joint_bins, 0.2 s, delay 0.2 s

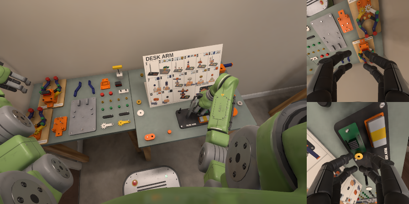R joints 29 -25 60 65 152 126 -50, 424 -309 48, 11 26 -96, -93 37 0, 21, tips 18 -17 147, 18 20 148, -18 9 144, -18 -9 144. L joints 33 28 59 24 138 134 -11, 577 486 254, 16 -6 -99, 34 94 0, 30, tips 18 23 147, 18 -23 146, -18 -22 146, -18 23 147. Torso joints 756. Base. Camera 98 -12 786, 48 -9 -87, -19 -98 0

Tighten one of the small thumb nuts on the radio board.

128 128 128 128 128 128 128 51 128 128 128 128 126 128 128 130 128 128 126 129 128 128 128 128 128 128 128 62 128 128 128 128 128 128 128 128 128 128 128 128 128 128 128 128
